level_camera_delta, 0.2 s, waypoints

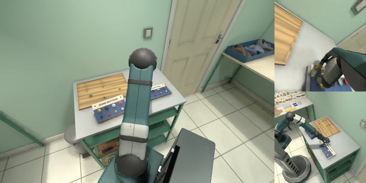R 58 714 717, 0 100 0, 15 0 99, 4, tips 18 33 106, 18 59 108, 7 44 64. Base. Head -60 46. Camera 748, 0 72 70, 100 0 0

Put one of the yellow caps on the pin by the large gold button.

R499500500500500500496t500503498i501494497m500501499 B500500500
